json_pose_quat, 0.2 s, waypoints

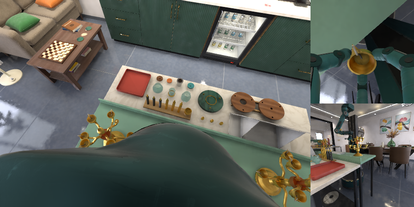R 66 65 923, -6 -5 -100, -95 -31 7, 40, tips 0 -29 151, 24 14 152, -25 14 152. Base. Camera 91 18 1719, 44 13 -89, 28 -96 0
{"arm": {"position": [0.066, 0.065, 0.923], "rotation": [0.038, 0.808, -0.588, -0.010], "gripper": 0.040, "thumb": [0.000, -0.029, 0.151], "index": [0.024, 0.014, 0.152], "middle": [-0.025, 0.014, 0.152]}, "base": [0.000, 0.000, 0.000]}

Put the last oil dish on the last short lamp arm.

{"arm": {"position": [0.054, 0.097, 0.949], "rotation": [0.021, 0.845, -0.534, -0.011], "gripper": 0.025, "thumb": [0.000, -0.018, 0.147], "index": [0.009, 0.005, 0.145], "middle": [-0.008, 0.005, 0.145]}}
